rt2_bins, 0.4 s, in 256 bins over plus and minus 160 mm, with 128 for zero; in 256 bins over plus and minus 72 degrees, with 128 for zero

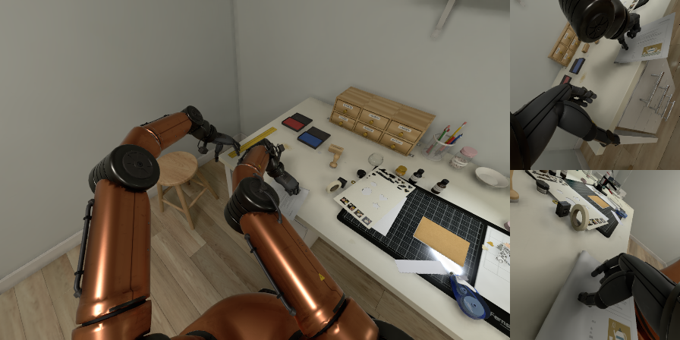R 553 -154 12, 20 -19 -96, -71 -71 -1, 22, tips 12 15 105, 12 64 105, 5 36 62, -8 34 55. L 650 94 105, -1 0 -100, -41 91 0, 75, tips 13 4 104, 18 -83 106, 4 -83 105, -10 -84 102. Camera 58 -1 670, 67 -2 -74, -2 -100 0

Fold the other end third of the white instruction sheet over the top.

0 132 119 128 128 128 128 192 129 129 128 128 127 128 128 128 128 128 128 128 128 128 128 128 128 128 18 128 128 128 128 128 128 128 128 128 128 128 128
